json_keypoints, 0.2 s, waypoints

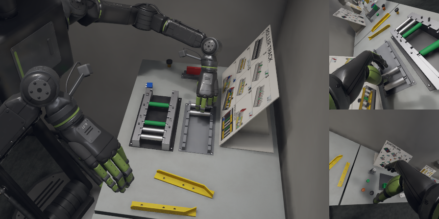R 487 -229 373, 0 0 -100, 100 0 0, 96, tips 15 -12 123, 21 106 124, 4 106 125, -13 107 122, -28 104 102. L 478 360 58, 0 0 -100, -33 94 0, 20, tips 15 -29 124, 24 -64 125, 7 -65 125, -10 -40 66, -22 -39 60. Base. Camera 807 -580 991, -33 64 -70, 88 47 1
{"right": {"points": [487.6, -228.5, 493.2, 429.4, -228.6, 373.3, 545.4, -228.6, 373.0], "thumb": [14.9, -11.9, 123.1], "index": [21.1, 105.6, 124.2], "middle": [3.9, 106.2, 125.3], "ring": [-12.5, 106.7, 121.6], "little": [-28.2, 104.4, 102.2]}, "left": {"points": [478.1, 360.2, 177.9, 470.8, 379.3, 58.0, 484.2, 341.2, 57.9], "thumb": [15.1, -28.9, 124.4], "index": [23.6, -64.1, 125.3], "middle": [6.5, -64.5, 125.5], "ring": [-9.8, -40.1, 65.7], "little": [-21.6, -39.3, 59.6]}, "base": [0.0, 0.0, 0.000]}

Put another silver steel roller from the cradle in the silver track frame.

{"right": {"points": [487.4, -229.3, 493.0, 429.3, -229.3, 373.1, 545.3, -229.3, 372.9]}, "left": {"points": [478.2, 359.1, 167.7, 469.8, 379.9, 47.7, 484.5, 338.1, 47.6], "thumb": [15.2, -26.9, 124.4], "index": [23.6, -66.2, 125.3], "middle": [6.5, -66.5, 125.5], "ring": [-9.8, -40.1, 65.8], "little": [-21.4, -39.5, 59.4]}, "base": [0.0, -0.1, 0.000]}
